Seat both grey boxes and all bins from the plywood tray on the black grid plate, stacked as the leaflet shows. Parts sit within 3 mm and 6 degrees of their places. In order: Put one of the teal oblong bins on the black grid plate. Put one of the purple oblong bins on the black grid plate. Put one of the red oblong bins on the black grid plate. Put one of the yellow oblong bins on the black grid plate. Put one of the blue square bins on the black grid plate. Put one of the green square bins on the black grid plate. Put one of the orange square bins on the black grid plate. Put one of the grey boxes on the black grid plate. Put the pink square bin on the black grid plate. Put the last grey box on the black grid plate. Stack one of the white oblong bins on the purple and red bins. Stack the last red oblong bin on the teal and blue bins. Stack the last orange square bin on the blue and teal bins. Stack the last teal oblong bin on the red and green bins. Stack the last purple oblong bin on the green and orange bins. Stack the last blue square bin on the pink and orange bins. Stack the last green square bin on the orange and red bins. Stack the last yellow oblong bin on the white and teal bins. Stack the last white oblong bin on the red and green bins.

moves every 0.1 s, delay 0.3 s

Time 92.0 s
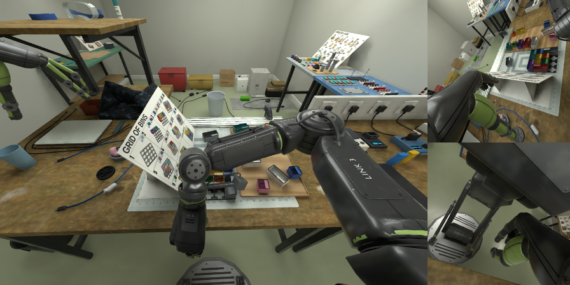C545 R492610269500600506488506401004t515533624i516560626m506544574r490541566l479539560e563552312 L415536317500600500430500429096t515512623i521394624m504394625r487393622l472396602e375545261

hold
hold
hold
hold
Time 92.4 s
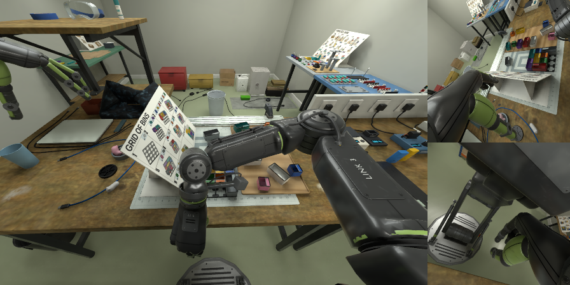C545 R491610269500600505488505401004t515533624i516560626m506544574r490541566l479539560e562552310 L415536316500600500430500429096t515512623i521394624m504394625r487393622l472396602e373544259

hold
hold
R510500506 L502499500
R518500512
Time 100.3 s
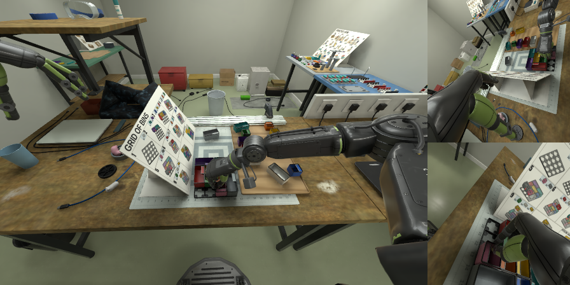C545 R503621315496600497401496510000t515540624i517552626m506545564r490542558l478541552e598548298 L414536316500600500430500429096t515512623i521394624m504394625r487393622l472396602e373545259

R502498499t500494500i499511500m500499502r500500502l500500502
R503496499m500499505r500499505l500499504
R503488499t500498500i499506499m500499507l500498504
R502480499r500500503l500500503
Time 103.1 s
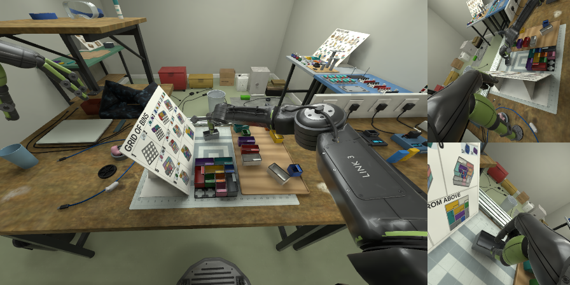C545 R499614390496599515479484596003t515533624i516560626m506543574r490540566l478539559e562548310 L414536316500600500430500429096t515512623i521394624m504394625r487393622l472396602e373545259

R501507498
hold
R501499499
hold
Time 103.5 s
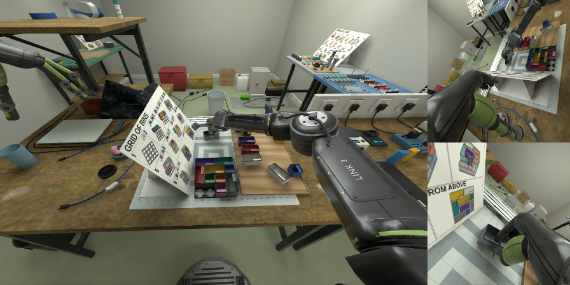C545 R499622389496599515479484597003t515533624i516560626m506543574r490540566l478539559e561553310 L414536316500600500430500429096t515512623i521394624m504394625r487393622l472396602e373545259

hold
Rt500505500i501495500
hold
R501499498t500505500i501494500
Rt500505500i500494500
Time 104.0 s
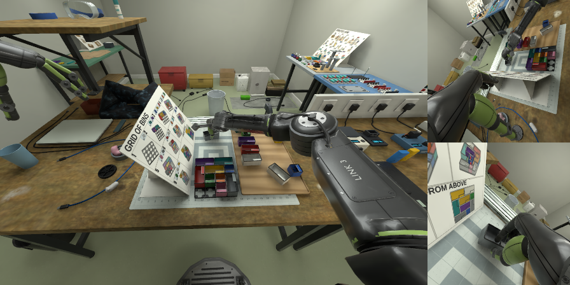C545 R499622389496599515479484596003t515533624i516560626m506543574r490540566l478539559e561553310 L414536316500600500430500429096t515512623i521394624m504394625r487393622l472396602e373545259

R501498499t500505500
R501493499t500501499i500497499e496494501
R501487497t500505497i501494497m500500499r500500499l501500499
R501482492500501500500t501507497i502492497m500500497r500500497l501500497
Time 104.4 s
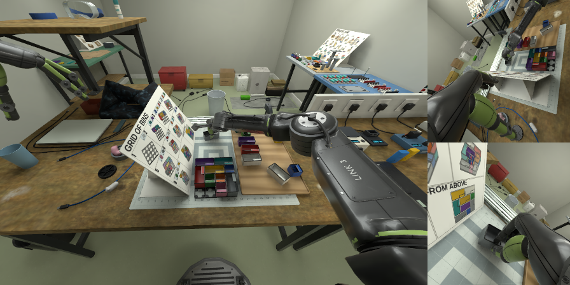C545 R499623389496599515479484596000t515539625i517554626m506543574r490540566l478539559e561553310 L414536316500600500430500429096t515512623i521394624m504394625r487393622l472396602e373545259

R501482486500502500500
R500483474500503499500i501493498m500500497r500500497
R499485463500504499500m500500497r500500497l501500498
R497487452500505500500m500500497l501501498e512483497
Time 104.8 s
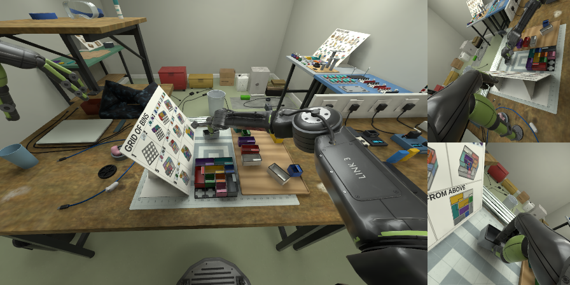C545 R499618388497599515479484597000t515540624i517553625m506544573r490540565l479539558e562550310 L414536316500600500430500429096t515512623i521394624m504394625r487393622l472396602e373545258

R497489446500505499500m500500497r500500497l500501498e508483497
R496489443500506499500e505484497
R495488443499506499500m500500497r500501498l500500498e499487498
R494487444499506499500e494488499
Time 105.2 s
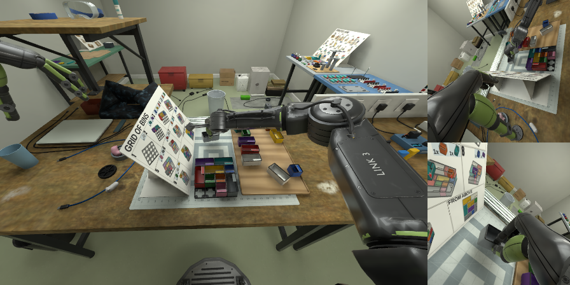C545 R497612373498599516485484598000t515540624i517553626m506544569r490540561l479540555e568543308 L414536316500600500430500429096t515512623i521394624m504394625r487393622l472396602e373545258

R494488444499506499500e489490500
R494488444500506499500m500501499r500501499l500501499e484489500
R494490444500506499500e480490500
R494491443499506499500e475493500
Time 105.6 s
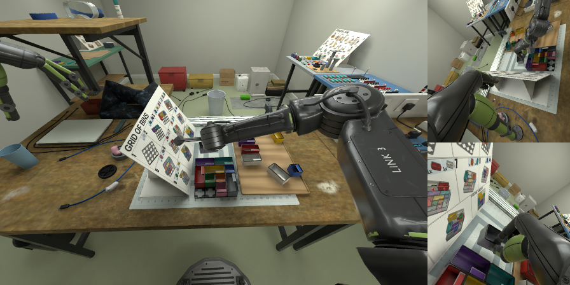C545 R495607350500599516493484598000t515540624i516552626m506544566r490540559l479540553e569537308 L414536316500600500430500429096t515512623i521394624m504394625r487393622l472396602e373545259

R494492443499506499500r500501499e470496500
R495494449499505499500e470499500
R496497457499504499500e471500499
R497501469499503499500
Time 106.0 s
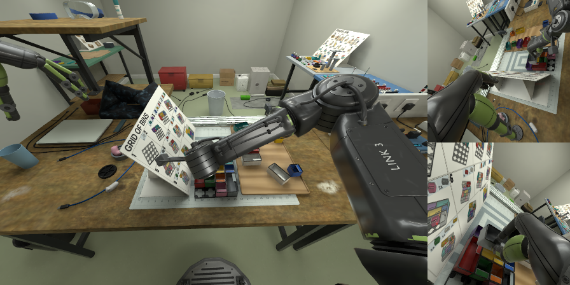C545 R492603326502599517502483599000t515540624i516552626m506545565r490541558l478541552e561532308 L414536316500600500430500429096t515512623i521394624m504394625r487393622l472396602e373545259

R499506480500502499500
R501512489
R501518495
R501525498499500500500e496528504
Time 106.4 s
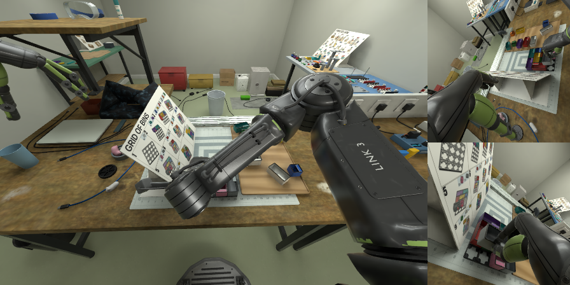C545 R490602308504599516507484598000t515540624i516552626m506545565r490542557l478541552e550532308 L414536316500600500430500429096t515512623i521394624m504394625r487393622l472396602e373545259

R501530499e500542505
R501527499e499534503
R501518499e499523501
R501508499e500514500
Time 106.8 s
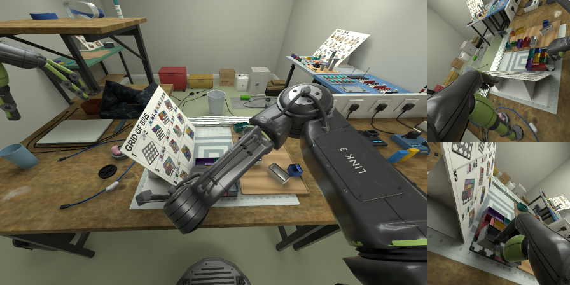C545 R489610306505599516508484598000t515540624i516552626m506545565r490542557l478541552e547539309 L414536316500600500430500429096t515512623i521394624m504394625r487393622l472396602e373545259

hold
hold
hold
hold
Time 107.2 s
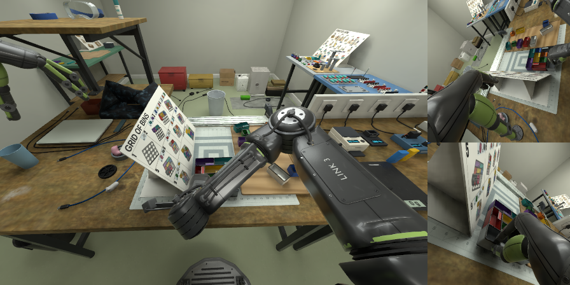C545 R489618305505599515508484598000t515540624i516552626m506545565r490542557l478541552e547551310 L414536316500600500430500429096t515512623i521394624m504394625r487393622l472396602e373545259

hold
R504501504502500499500
R507503507504500497500
R506504505
R502503501
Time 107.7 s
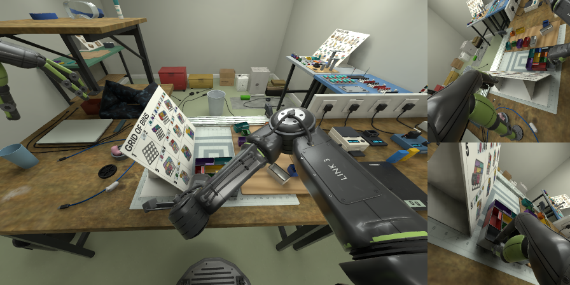C545 R490618306505599515508484598000t515540624i516552626m506545565r490542557l478541552e547551310 L414536316500600500430500429096t515512623i521394624m504394625r487393622l472396602e373545259

R501503499
R500504499501500500500
hold
R501500499
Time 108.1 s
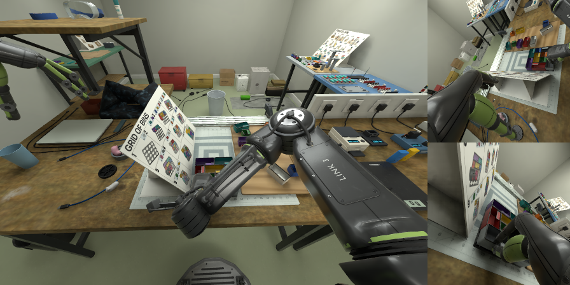C545 R491620308508598519508481598000t515540624i517552625m506545565r490542557l478541552e547551310 L414536316500600500430500429096t515512623i521394624m504394625r487393622l472396602e373545259

hold
hold
R501495499
R501492498
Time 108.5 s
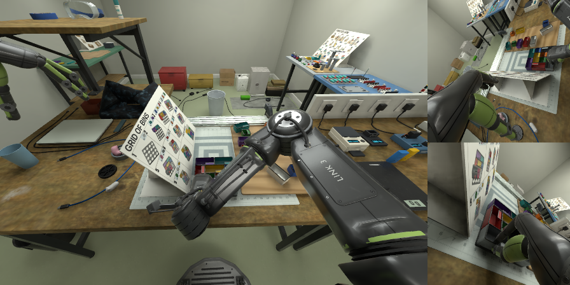C545 R491621308508598519508480598000t515540624i517552625m506545565r490542557l478541552e547552310 L414536316500600500430500429096t515512623i521394624m504394625r487393622l472396602e373545259

R502493498
hold
R501500499
R501502499
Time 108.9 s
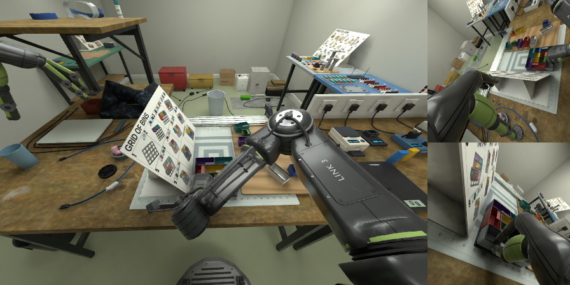C545 R491620308508598519508480598000t515540624i517552626m506545565r490542557l478541552e547551310 L414536316500600500430500429096t515512623i521394624m504394625r487393622l472396602e373545259

R501504499
R501504499
R501502499
hold
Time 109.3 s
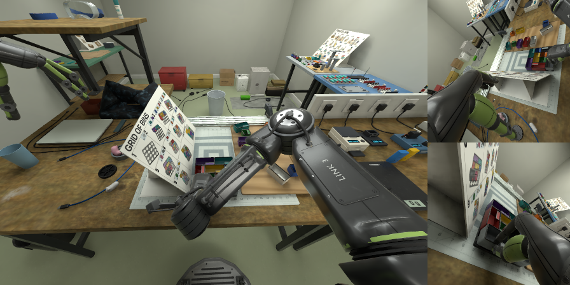C545 R491620308508598519508480598000t515540624i517552626m506545565r490542557l478541552e547551310 L414536316500600500430500429096t515512623i521394624m504394625r487393622l472396602e373545259

R502500499
hold
hold
hold
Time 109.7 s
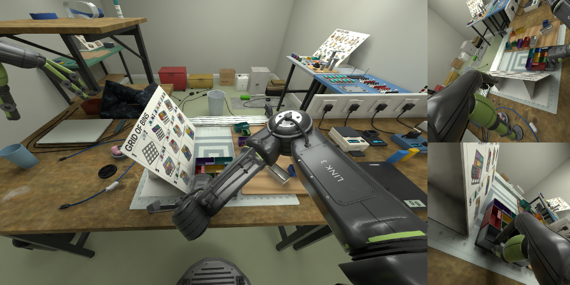C545 R491621308508598519508480598000t515540624i517552626m506545565r490542557l478541552e547552310 L414536316500600500430500429096t515512623i521394624m504394625r487393622l472396602e373545259

R501500499
R501501499
hold
hold
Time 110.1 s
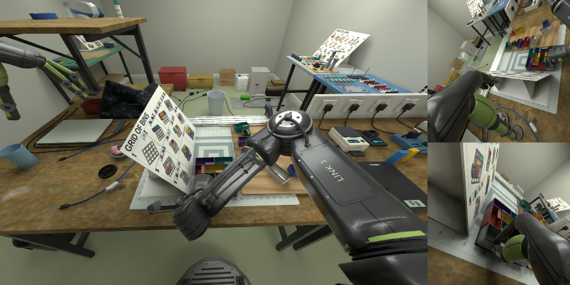C545 R491621308508598519508480598000t515540624i517552626m506545565r490542557l478541552e547552310 L414536316500600500430500429096t515512623i521394624m504394625r487393622l472396602e373545259

Rt501505498i501495498
R502499499t500502499i500498499
R502498499t500499500i500501500
Rt500497500i500503500
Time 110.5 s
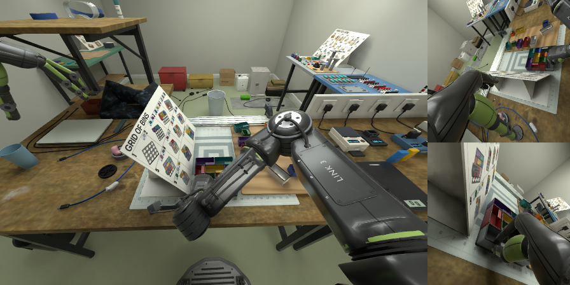C545 R491622308508598519508480598000t515540624i517552626m506545565r490542557l478541552e547553310 L414536316500600500430500429096t515512623i521394624m504394625r487393622l472396602e373545259

R501498499t500495500i499505500
R501497498t500494500i499507500m500498503r500499504l501498502
R500493499t500496500i499505500m500499504l501498503
R500489499t500499500l501498503
R501487500m500500502r500500502l500500505e501490500
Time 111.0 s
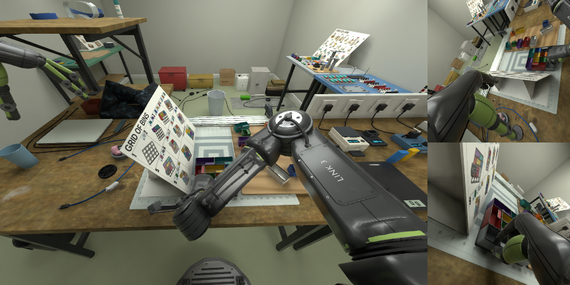C545 R492622308508598519508480598000t515537624i516555625m506545565r490542557l478541552e547553310 L414536316500600500430500429096t515512623i521394624m504394625r487393622l472396602e373545259

R502486500m500500502r500500502l500500504e501487500
R506486502m500500502r500500502e506489500
R511486505m500500502r500500502l500500502
R521489512499500501500m500500502r500500502
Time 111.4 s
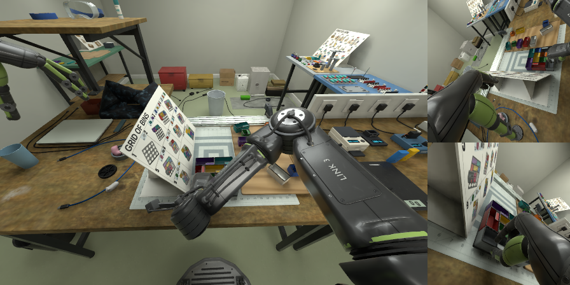C545 R491618308508598519508480598003t515534624i516560625m506543569r490541562l479539556e548550310 L414536316500600500430500429096t515512623i521394624m504394625r487393622l472396602e373545259

R531491520m500500502
R538495526499499501500m500500502r500499502
R542498529499499502500m500500502e557489491
R544498530m500500502e557488486
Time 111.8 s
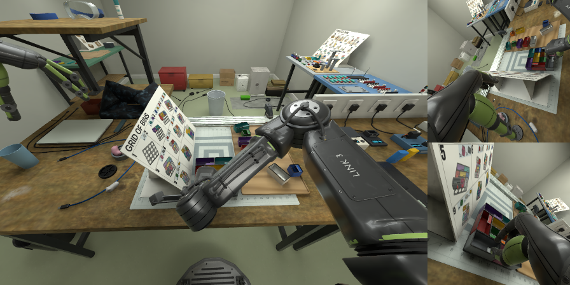C545 R496613311507598519508481598003t515534624i516560625m507543571r490541564l479539560e555546310 L414536316500600500430500429096t515512623i521394624m504394625r487393622l472396602e374545259

R546497530500499501500e557491481
R546498531499499501500e556495477
R545500533499500502500e550497475
R545502533499500502500e543500474
